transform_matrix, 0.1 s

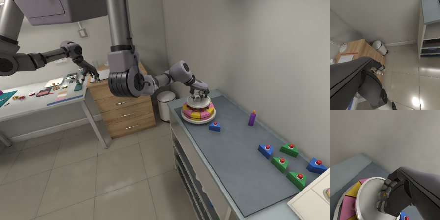R 307 -375 129, 5 2 -100, 71 -71 2, 32, tips 15 23 124, 23 70 125, 5 70 125, -11 40 66, -27 38 59. L 167 305 212, -33 4 -94, -94 5 34, 96, tips 15 12 123, 26 -105 124, 5 -106 125, -16 -106 122, -40 -102 103. Base. Camera -419 -599 604, 69 43 -58, 46 -88 -11
right matrix: 0.706 0.706 0.049 0.307 0.706 -0.708 0.020 -0.375 0.049 0.020 -0.999 0.129; gripper: 0.032; thumb: 0.015 0.023 0.124; index: 0.023 0.070 0.125; middle: 0.005 0.070 0.125; ring: -0.011 0.040 0.066; little: -0.027 0.038 0.059
left matrix: -0.061 -0.940 -0.334 0.167 -0.998 0.050 0.042 0.305 -0.023 0.336 -0.942 0.212; gripper: 0.096; thumb: 0.015 0.012 0.123; index: 0.026 -0.105 0.124; middle: 0.005 -0.106 0.125; ring: -0.016 -0.106 0.122; little: -0.040 -0.102 0.103
base: 0.000 0.000 0.000

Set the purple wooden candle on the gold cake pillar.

right matrix: 0.685 0.728 0.042 0.307 0.728 -0.686 0.016 -0.374 0.040 0.020 -0.999 0.131; middle: 0.005 0.069 0.125; ring: -0.012 0.041 0.065
